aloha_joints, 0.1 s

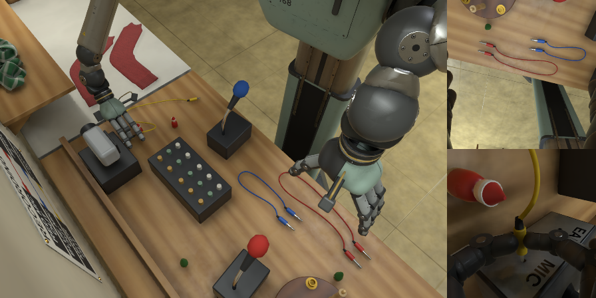R joints 45 66 -97 69 -21 43 22, 435 -390 40, 17 70 -69, 12 68 72, 3, tips 0 -12 129, 23 77 146, 0 9 131, -23 76 146. L joints -27 139 38 129 -59 31 -104, 419 246 446, 0 0 -100, 0 -100 0, 126, tips 0 76 145, 23 -74 147, 0 -74 147, -23 -74 147. Torso joints 883. Base. Camera 737 265 1004, -41 -34 -85, -63 78 -1
[-0.479, 2.435, 0.659, 2.256, -1.037, 0.541, -1.816, 1.00, 0.000, 0.076, 0.145, 0.023, -0.074, 0.147, 0.000, -0.074, 0.147, -0.023, -0.074, 0.147, 0.789, 1.145, -1.687, 1.200, -0.374, 0.747, 0.383, 0.02, 0.000, -0.012, 0.129, 0.023, 0.077, 0.146, 0.000, 0.009, 0.131, -0.023, 0.076, 0.146, 0.883, 0.000, 0.000, 0.000]

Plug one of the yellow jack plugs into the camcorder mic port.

[-0.479, 2.435, 0.659, 2.255, -1.037, 0.541, -1.816, 1.00, 0.000, 0.076, 0.145, 0.023, -0.074, 0.147, 0.000, -0.074, 0.147, -0.023, -0.074, 0.147, 0.794, 1.136, -1.688, 1.186, -0.378, 0.754, 0.381, 0.00, 0.000, -0.004, 0.124, 0.023, 0.077, 0.146, 0.000, -0.005, 0.122, -0.023, 0.076, 0.146, 0.883, 0.000, 0.000, 0.000]
